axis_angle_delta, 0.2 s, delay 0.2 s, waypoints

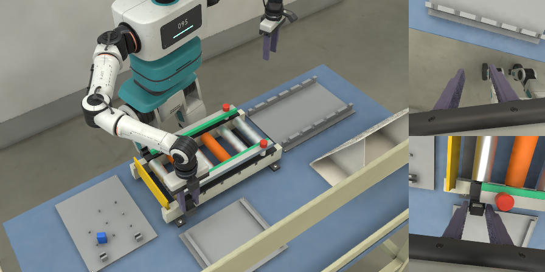R 556 -406 86, 0 0 -100, 22 97 0, 37. L 331 296 159, 0 0 -100, 16 -99 0, 52. Base. Camera 1141 -927 1248, -47 48 -74, 73 68 -2

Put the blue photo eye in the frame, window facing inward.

right position: 0.0 0.0 4.0; rotation: 0.32 -0.94 0.05 1.0
left position: 0.0 0.0 0.0; rotation: -0.95 0.17 0.26 0.3
base: 0.0 0.0 0.0
